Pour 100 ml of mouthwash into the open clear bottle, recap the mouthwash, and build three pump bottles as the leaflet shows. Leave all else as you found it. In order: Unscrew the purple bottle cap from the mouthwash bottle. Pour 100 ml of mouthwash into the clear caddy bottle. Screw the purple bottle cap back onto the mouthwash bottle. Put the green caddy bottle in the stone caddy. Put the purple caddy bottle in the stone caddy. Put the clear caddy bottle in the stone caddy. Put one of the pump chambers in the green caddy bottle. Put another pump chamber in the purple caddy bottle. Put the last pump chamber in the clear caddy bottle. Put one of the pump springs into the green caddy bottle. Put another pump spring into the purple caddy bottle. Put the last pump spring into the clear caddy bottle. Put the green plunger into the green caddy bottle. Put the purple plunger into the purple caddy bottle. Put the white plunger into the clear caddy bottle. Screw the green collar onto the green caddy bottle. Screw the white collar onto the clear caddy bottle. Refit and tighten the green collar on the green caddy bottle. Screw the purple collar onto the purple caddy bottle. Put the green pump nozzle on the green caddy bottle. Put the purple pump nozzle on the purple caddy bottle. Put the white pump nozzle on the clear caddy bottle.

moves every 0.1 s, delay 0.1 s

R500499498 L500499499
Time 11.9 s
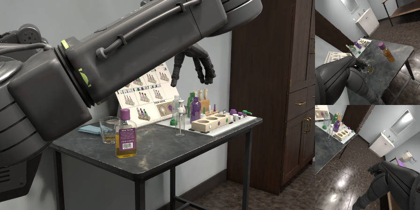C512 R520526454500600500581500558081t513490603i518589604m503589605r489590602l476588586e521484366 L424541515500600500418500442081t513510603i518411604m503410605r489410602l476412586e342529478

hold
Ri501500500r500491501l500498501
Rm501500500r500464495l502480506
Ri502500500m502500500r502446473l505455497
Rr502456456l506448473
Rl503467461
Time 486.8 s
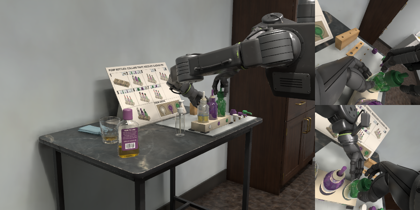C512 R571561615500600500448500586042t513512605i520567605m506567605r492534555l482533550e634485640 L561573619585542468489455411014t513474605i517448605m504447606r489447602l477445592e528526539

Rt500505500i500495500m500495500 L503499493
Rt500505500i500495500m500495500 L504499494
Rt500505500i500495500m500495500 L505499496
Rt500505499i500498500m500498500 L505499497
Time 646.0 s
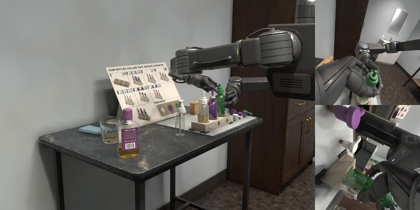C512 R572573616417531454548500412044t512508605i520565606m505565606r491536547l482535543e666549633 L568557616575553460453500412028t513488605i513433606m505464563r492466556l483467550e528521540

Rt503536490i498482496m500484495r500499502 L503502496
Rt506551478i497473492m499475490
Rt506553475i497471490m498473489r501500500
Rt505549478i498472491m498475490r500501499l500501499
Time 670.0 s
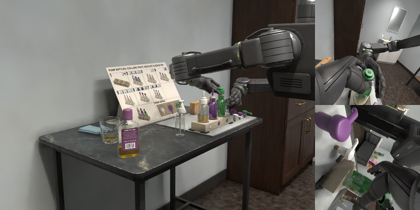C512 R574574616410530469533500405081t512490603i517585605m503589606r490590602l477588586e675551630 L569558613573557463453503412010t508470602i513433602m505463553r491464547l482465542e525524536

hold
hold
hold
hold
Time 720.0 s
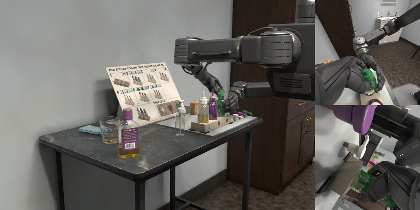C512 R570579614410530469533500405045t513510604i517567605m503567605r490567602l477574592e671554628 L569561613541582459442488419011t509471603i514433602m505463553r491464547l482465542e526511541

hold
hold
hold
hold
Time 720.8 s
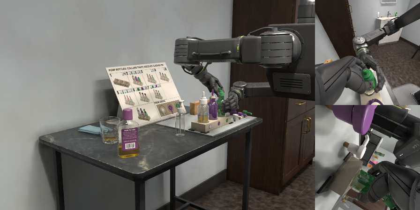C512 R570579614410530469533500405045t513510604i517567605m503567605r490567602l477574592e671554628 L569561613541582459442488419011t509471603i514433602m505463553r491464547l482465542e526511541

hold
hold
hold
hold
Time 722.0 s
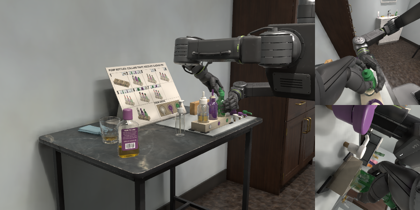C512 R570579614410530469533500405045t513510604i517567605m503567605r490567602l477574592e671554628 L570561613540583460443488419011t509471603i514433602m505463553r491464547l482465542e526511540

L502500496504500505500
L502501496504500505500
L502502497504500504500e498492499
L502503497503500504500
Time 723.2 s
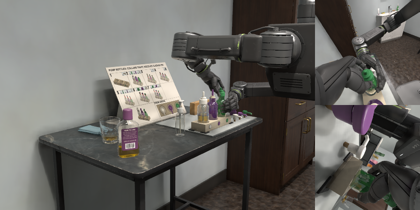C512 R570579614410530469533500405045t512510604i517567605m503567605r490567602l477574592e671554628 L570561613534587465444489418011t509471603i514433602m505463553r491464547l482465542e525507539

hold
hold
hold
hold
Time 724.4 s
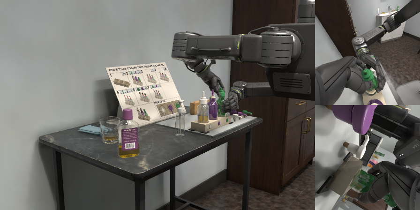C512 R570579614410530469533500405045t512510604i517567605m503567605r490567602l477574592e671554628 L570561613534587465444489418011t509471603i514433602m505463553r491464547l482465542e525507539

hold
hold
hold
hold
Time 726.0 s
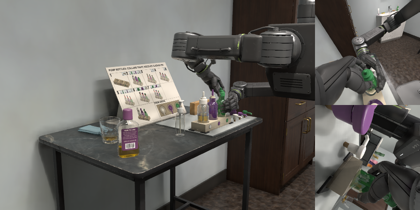C512 R570579614410530469533500405045t512510604i517567605m503567605r490567602l477574592e671554628 L570561613534587465444489418011t509471603i514433602m505463553r491464547l482465542e525507539

hold
hold
hold
hold
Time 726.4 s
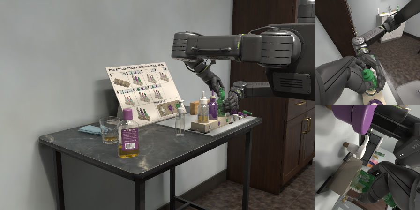C512 R570579614410530469533500405045t512510604i517567605m503567605r490567602l477574592e671554628 L570561613534587465444489418011t509471603i514433602m505463553r491464547l482465542e525507539

hold
hold
hold
hold
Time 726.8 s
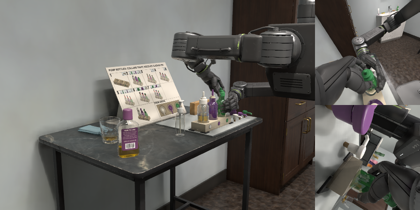C512 R570579614410530469533500405045t512510604i517567605m503567605r490567602l477574592e671554628 L570561613534587465444489418011t509471603i514433602m505463553r491464547l482465542e525507539

hold
hold
hold
hold
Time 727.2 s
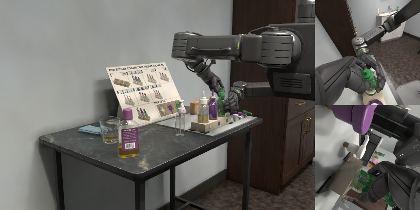C512 R570579614410530469533500405045t512510604i517567605m503567605r490567602l477574592e671554628 L570561613534587465444489418011t509471603i514433602m505463553r491464547l482465542e525507539

hold
hold
hold
hold
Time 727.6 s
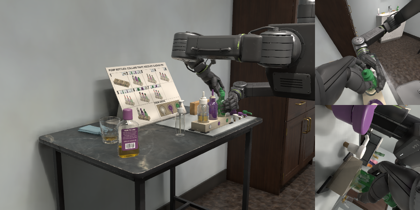C512 R570579614410530469533500405045t512510604i517567605m503567605r490567602l477574592e671554628 L570561613534587465444489418011t509471603i514433602m505463553r491464547l482465542e525507539

hold
hold
hold
hold
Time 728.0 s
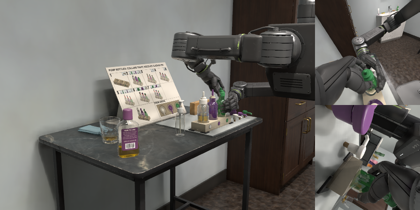C512 R570579614410530469533500405045t512510604i517567605m503567605r490567602l477574592e671554628 L570561613534587465444489418011t509471603i514433602m505463553r491464547l482465542e525507539

hold
hold
hold
hold
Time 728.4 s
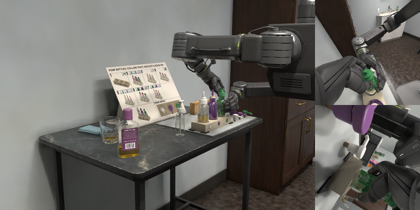C512 R570579614410530469533500405045t512510604i517567605m503567605r490567602l477574592e671554628 L570561613534587465444489418011t509471603i514433602m505463553r491464547l482465542e525507539

hold
hold
hold
hold
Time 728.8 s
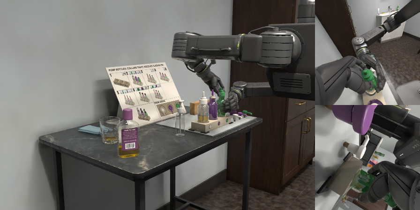C512 R570579614410530469533500405045t512510604i517567605m503567605r490567602l477574592e671554628 L570561613534587465444489418011t509471603i514433602m505463553r491464547l482465542e525507539

hold
hold
hold
hold
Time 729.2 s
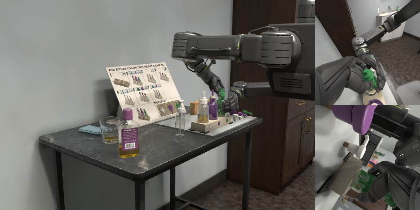C512 R570579614410530469533500405045t512510604i517567605m503567605r490567602l477574592e671554628 L570561613534587465444489418011t509471603i514433602m505463553r491464547l482465542e525507539

hold
hold
hold
hold
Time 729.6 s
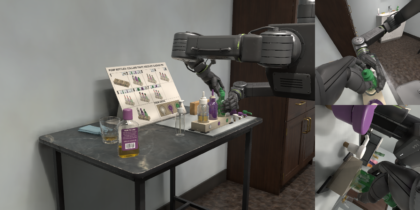C512 R570579614410530469533500405045t512510604i517567605m503567605r490567602l477574592e671554628 L570561613534587465444489418011t509471603i514433602m505463553r491464547l482465542e525507539

hold
hold
hold
hold
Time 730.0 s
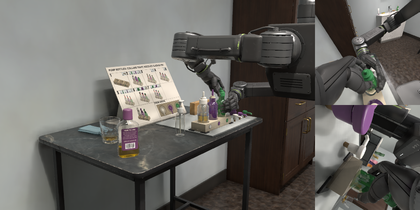C512 R570579614410530469533500405045t512510604i517567605m503567605r490567602l477574592e671554628 L570561613534587465444489418011t509471603i514433602m505463553r491464547l482465542e525507539

hold
hold
hold
hold
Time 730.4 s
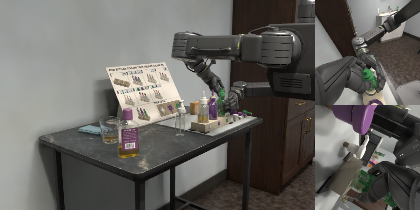C512 R570579614410530469533500405045t512510604i517567605m503567605r490567602l477574592e671554628 L570561613534587465444489418011t509471603i514433602m505463553r491464547l482465542e525507539

hold
hold
hold
hold
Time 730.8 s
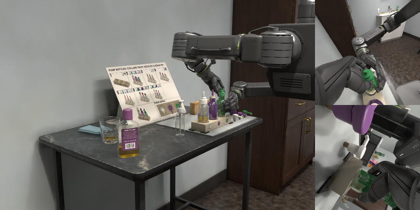C512 R570579614410530469533500405045t512510604i517567605m503567605r490567602l477574592e671554628 L570561613534587465444489418011t509471603i514433602m505463553r491464547l482465542e525507539

hold
hold
hold
hold
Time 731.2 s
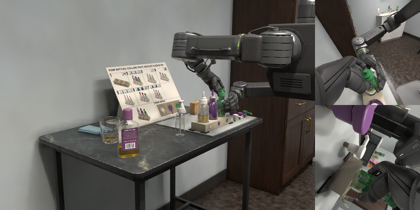C512 R570579614410530469533500405045t512510604i517567605m503567605r490567602l477574592e671554628 L570561613534587465444489418011t509471603i514433602m505463553r491464547l482465542e525507539

hold
hold
hold
hold
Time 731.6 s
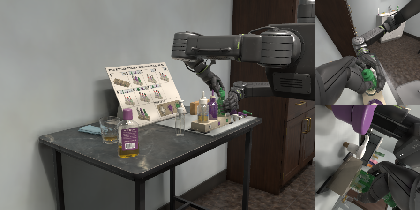C512 R570579614410530469533500405045t512510604i517567605m503567605r490567602l477574592e671554628 L570561613534587465444489418011t509471603i514433602m505463553r491464547l482465542e525507539

hold
hold
hold
hold
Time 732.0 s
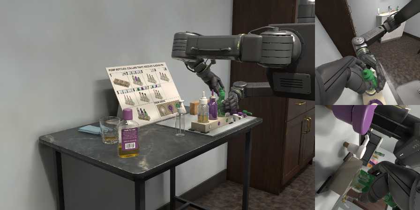C512 R570579614410530469533500405045t512510604i517567605m503567605r490567602l477574592e671554628 L570561613534587465444489418011t509471603i514433602m505463553r491464547l482465542e525507539

hold
hold
hold
hold
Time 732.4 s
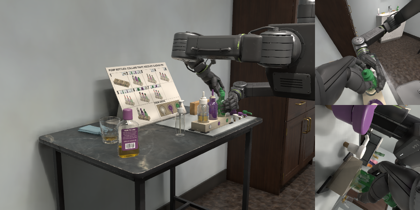C512 R570579614410530469533500405045t512510604i517567605m503567605r490567602l477574592e671554628 L570561613534587465444489418011t509471603i514433602m505463553r491464547l482465542e525507539

hold
hold
hold
hold
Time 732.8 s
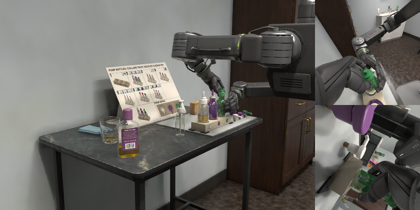C512 R570579614410530469533500405045t512510604i517567605m503567605r490567602l477574592e671554628 L570561613534587465444489418011t509471603i514433602m505463553r491464547l482465542e525507539

hold
hold
hold
hold
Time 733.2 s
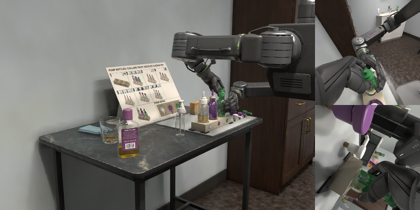C512 R570579614410530469533500405045t512510604i517567605m503567605r490567602l477574592e671554628 L570561613534587465444489418011t509471603i514433602m505463553r491464547l482465542e525507539

hold
hold
hold
hold
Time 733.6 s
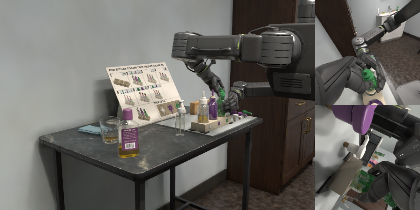C512 R570579614410530469533500405045t512510604i517567605m503567605r490567602l477574592e671554628 L570561613534587465444489418011t509471603i514433602m505463553r491464547l482465542e525507539

hold
hold
hold
hold
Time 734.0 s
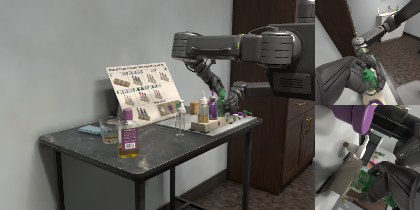C512 R570579614410530469533500405045t512510604i517567605m503567605r490567602l477574592e671554628 L570561613534587465444489418011t509471603i514433602m505463553r491464547l482465542e525507539

hold
hold
hold
hold
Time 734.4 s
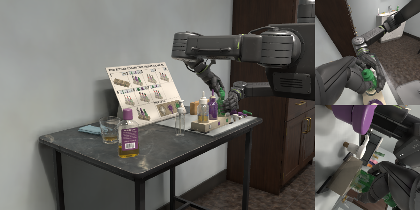C512 R570579614410530469533500405045t512510604i517567605m503567605r490567602l477574592e671554628 L570561613534587465444489418011t509471603i514433602m505463553r491464547l482465542e525507539

hold
hold
hold
hold
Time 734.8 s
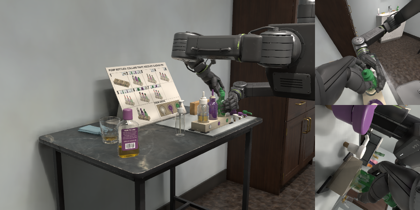C512 R570579614410530469533500405045t512510604i517567605m503567605r490567602l477574592e671554628 L570561613534587465444489418011t509471603i514433602m505463553r491464547l482465542e525507539

hold
hold
hold
hold
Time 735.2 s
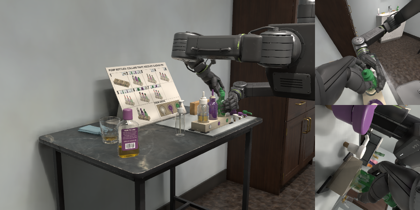C512 R570579614410530469533500405045t512510604i517567605m503567605r490567602l477574592e671554628 L570561613534587465444489418011t509471603i514433602m505463553r491464547l482465542e525507539

L500502498
L500501498
L499500498
hold
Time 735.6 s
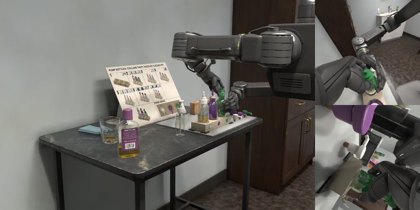C512 R570579614410530469533500405045t513510604i517567605m503567605r490567602l477574592e671554628 L570561613534587465444489418011t509471603i514433602m505463553r491464547l482465542e525507539

L499500498
hold
hold
hold
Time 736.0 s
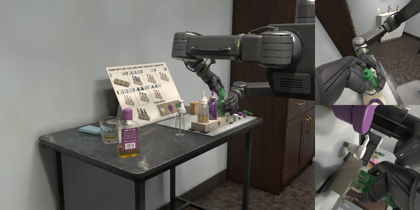C512 R570579614410530469533500405045t513510604i517567605m503567605r490567602l477574592e671554628 L570561613534587465444489418011t509471603i514433602m505463553r491464547l482465542e525507539

Lt502487495i505544481l501500500
Lt501500500i500517498
Lt500499500i497482499
Rm500499500r499500500 L500501498i497477500
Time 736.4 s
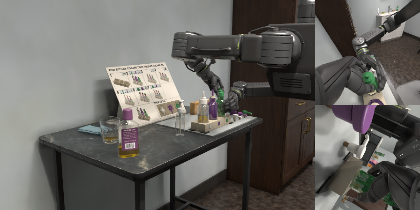C512 R570579614410530469533500405045t512510604i518568605m503568605r490568602l477574592e671554628 L570561613534587465444489418017t508479604i513438603m505463553r491464547l482465542e525507539

Li498477499
Li501487498
Li501499500
Li502505501
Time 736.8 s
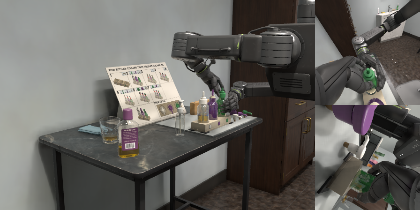C512 R570579614410530469533500405045t513510604i518568605m503568605r489568602l477574592e671554628 L570561613534587464444488418021t509472603i512414601m505463553r491464547l482465542e525507539

Li501507501
hold
hold
hold
